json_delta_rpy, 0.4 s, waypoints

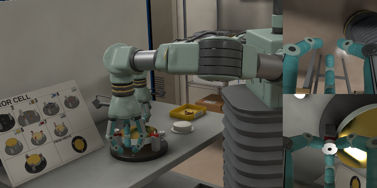R 490 -274 88, 0 0 -100, 54 84 0, 20, tips 0 -19 132, 15 10 132, -16 9 132. L 534 263 210, 0 0 -100, 0 -100 0, 29, tips 0 23 146, 20 -11 147, -19 -11 147. Base. Camera 491 1294 647, 0 -96 -27, -100 2 -6

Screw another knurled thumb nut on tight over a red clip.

{"right": {"position": {"x": -0.9, "y": 0.1, "z": 0.1}, "rotation": {"roll": 0.0, "pitch": 0.1, "yaw": -15.5}, "grip": 0.19, "thumb": {"thumb_x": 0.0, "thumb_y": -4.5, "thumb_z": 0.2}, "index": {"index_x": 3.7, "index_y": 1.9, "index_z": 0.4}, "middle": {"middle_x": -3.7, "middle_y": 2.3, "middle_z": 0.4}}, "left": {"position": {"x": 0.1, "y": -0.2, "z": -0.1}, "thumb": {"thumb_x": 0.0, "thumb_y": 0.2, "thumb_z": 0.1}, "index": {"index_x": 0.4, "index_y": -0.1, "index_z": 0.1}, "middle": {"middle_x": -0.3, "middle_y": -0.1, "middle_z": 0.1}}, "base": {"forward": -0.2, "left": -0.1, "turn_left": 0.0}}
